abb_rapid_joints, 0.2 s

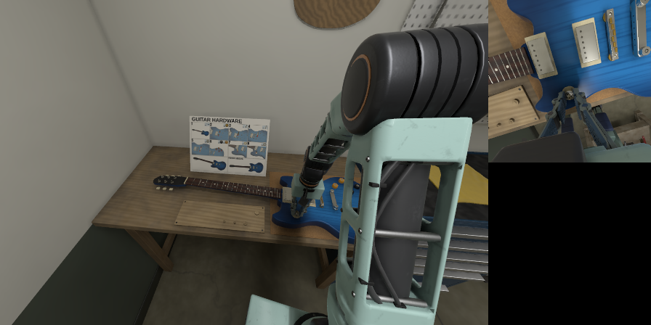R joints -19 26 -14 122 11 33 -8, 430 48 77, 0 0 -100, 9 -100 0, 19. Torso joints 425. Base. Head 15 42. Camera 1 157 688, 72 19 -67, 26 -97 0
MoveAbsJ [-18.9,25.6,-13.8,121.9,10.7,33.5,-7.9], vmax, fine, tool0;
g_MoveTo 18.8;
Set_torso [425.0];
Set_base [0.0,0.0,0.0];
Set_head [15.0,42.0];

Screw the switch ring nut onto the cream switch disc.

MoveAbsJ [-18.8,25.8,-13.8,122.0,10.8,33.2,-8.0], vmax, fine, tool0;
g_MoveTo 14.6;
Set_base [-0.2,-0.1,0.0];
